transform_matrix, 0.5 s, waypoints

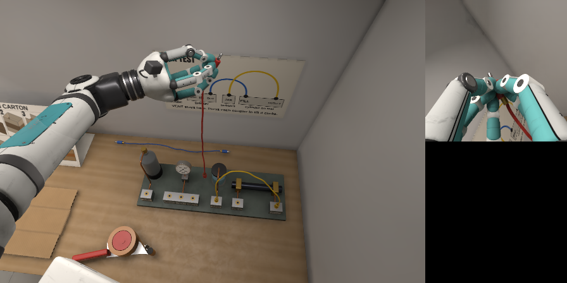R 621 -38 711, 67 -74 3, 2 -2 -100, 13, tips 0 -12 146, 8 -2 143, 13 10 147, -13 10 147, -8 -2 144. Base. Camera 235 -199 1069, 49 19 -85, 37 -93 0
matrix: -0.742 0.019 0.670 0.621 -0.670 -0.020 -0.742 -0.038 -0.001 -1.000 0.027 0.711; gripper: 0.013; thumb: 0.000 -0.012 0.146; index: 0.008 -0.002 0.143; middle: 0.013 0.010 0.147; ring: -0.013 0.010 0.147; little: -0.008 -0.002 0.144
base: 0.000 0.000 0.000

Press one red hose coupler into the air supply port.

matrix: -0.837 -0.017 0.547 0.500 -0.547 0.029 -0.837 -0.107 -0.002 -0.999 -0.034 0.653; gripper: 0.000; thumb: 0.000 -0.007 0.143; index: 0.006 -0.002 0.142; middle: 0.003 0.005 0.142; ring: -0.004 0.005 0.143; little: -0.006 -0.002 0.143
